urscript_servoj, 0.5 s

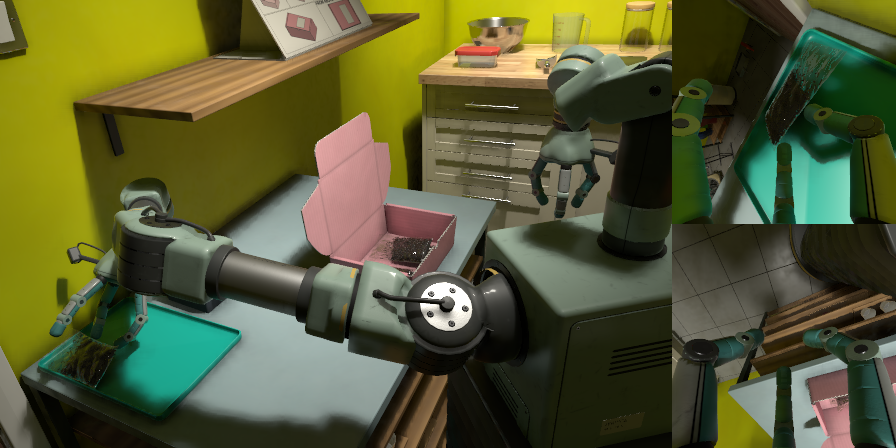R joints 105 35 -73 118 -116 134 129, 384 -139 943, 0 1 -100, 1 100 1, 47, tips 0 -32 146, 27 16 146, -27 16 146. L joints 120 66 -135 66 -159 142 -44, 340 708 855, -54 43 -72, 82 45 -35, 83, tips 0 32 147, 73 -42 146, -29 -16 147. Torso joints 181. Base. Camera -424 385 1413, 87 -11 -48, -17 -98 -8
servoj([1.8262, 0.6170, -1.2773, 2.0621, -2.0308, 2.3311, 2.2488]) # right
rq_move(171) # right
set_thumb([0.000, -0.032, 0.146]) # right
set_index([0.027, 0.016, 0.146]) # right
set_middle([-0.027, 0.016, 0.146]) # right
servoj([2.0985, 1.1597, -2.3634, 1.1520, -2.7798, 2.4759, -0.7611]) # left
rq_move(105) # left
set_thumb([0.000, 0.032, 0.147]) # left
set_index([0.073, -0.042, 0.146]) # left
set_middle([-0.029, -0.016, 0.147]) # left
set_torso([0.181])
set_base([0.000, 0.000, 0.0000])

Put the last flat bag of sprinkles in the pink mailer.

set_middle([-0.028, 0.016, 0.146]) # right
servoj([2.1678, 1.1764, -2.4135, 1.1650, -2.8068, 2.4999, -0.8015]) # left
rq_move(104) # left
set_index([0.073, -0.043, 0.146]) # left
set_middle([-0.029, -0.017, 0.147]) # left
set_base([0.000, 0.000, 0.0001])
